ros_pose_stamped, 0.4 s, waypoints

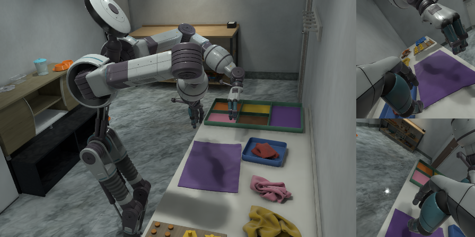R 430 151 164, 0 0 -100, 17 98 1, 40, tips 21 28 153, 29 88 155, 6 89 155. L 629 251 164, 0 -26 -96, 0 97 -26, 41, tips 21 -28 153, 30 -89 155, 6 -89 154. Base. Camera 716 -1452 1024, -21 87 -45, 98 20 -7
right_pose: {position: {x: 0.4301, y: 0.1507, z: 0.1643}, orientation: {x: 0.088, y: 0.996, z: 0.002, w: 0.001}}
right_gripper: {position: 0.0402}
right_thumb: {thumb_x: 0.0211, thumb_y: 0.0279, thumb_z: 0.1532}
right_index: {index_x: 0.0293, index_y: 0.0883, index_z: 0.1546}
right_middle: {middle_x: 0.0056, middle_y: 0.0887, middle_z: 0.1547}
left_pose: {position: {x: 0.6292, y: 0.2510, z: 0.1642}, orientation: {x: 0.001, y: 0.991, z: -0.132, w: 0.002}}
left_gripper: {position: 0.0406}
left_thumb: {thumb_x: 0.0212, thumb_y: -0.0276, thumb_z: 0.1532}
left_index: {index_x: 0.0300, index_y: -0.0886, index_z: 0.1547}
left_middle: {middle_x: 0.0059, middle_y: -0.0887, middle_z: 0.1544}
base: {forward: 0.0000, left: 0.0000, turn_left: 0.000}

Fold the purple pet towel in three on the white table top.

right_pose: {position: {x: 0.4268, y: 0.1589, z: 0.1436}, orientation: {x: 0.073, y: 0.997, z: 0.002, w: 0.001}}
right_gripper: {position: 0.0347}
right_thumb: {thumb_x: 0.0211, thumb_y: 0.0304, thumb_z: 0.1532}
right_index: {index_x: 0.0298, index_y: 0.0858, index_z: 0.1546}
right_middle: {middle_x: 0.0056, middle_y: 0.0872, middle_z: 0.1547}
left_pose: {position: {x: 0.6364, y: 0.2344, z: 0.1433}, orientation: {x: 0.006, y: 0.995, z: -0.100, w: 0.001}}
left_gripper: {position: 0.0350}
left_thumb: {thumb_x: 0.0217, thumb_y: -0.0331, thumb_z: 0.1527}
left_index: {index_x: 0.0300, index_y: -0.0846, index_z: 0.1542}
left_middle: {middle_x: 0.0059, middle_y: -0.0872, middle_z: 0.1544}
